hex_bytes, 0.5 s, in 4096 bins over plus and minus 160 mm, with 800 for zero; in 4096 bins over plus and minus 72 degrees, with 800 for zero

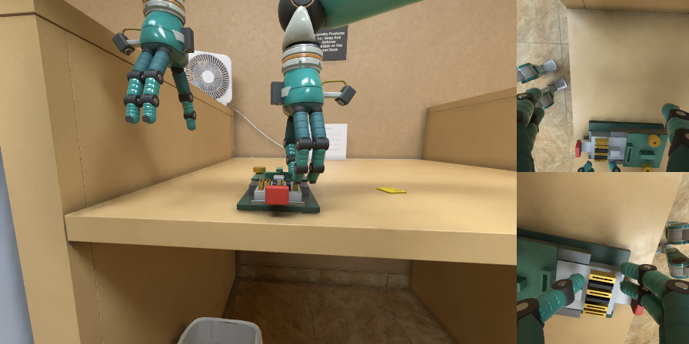R 65 44 332, 0 100 0, 13 0 -99, 39, tips 0 -29 145, 12 27 147, -12 27 147. L -143 -38 351, 0 100 0, 12 0 99, 126, tips 0 75 145, 12 -74 147, -12 -74 147. Head -18 8. Camera 963, 0 14 99, 100 0 0

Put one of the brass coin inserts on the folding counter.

8097F3884800800800B5C80080E801800800800800800800800800800800800800000800800800800800800800800800800800
